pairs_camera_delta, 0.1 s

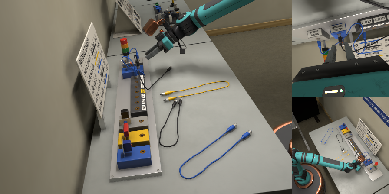R 11 -192 1373, -77 57 28, 7 51 -86, 27. Camera 627, -14 -85 -50

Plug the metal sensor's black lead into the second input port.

position x=+26 y=-21 z=-9 rotation rx=+3.0 ry=-6.3 rz=-8.8
